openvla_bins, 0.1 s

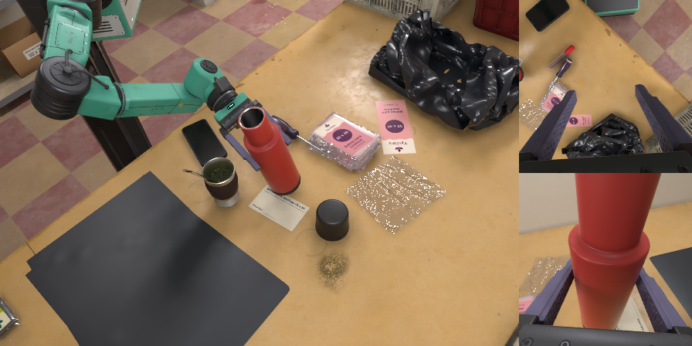R 23 -43 896, 65 73 -21, -76 64 -9, 73. L -23 -492 967, 12 60 79, -1 -79 61, 80. Camera 856, -12 -60 -79

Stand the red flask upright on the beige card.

130 134 127 122 121 133 199 128 128 128 128 128 128 255
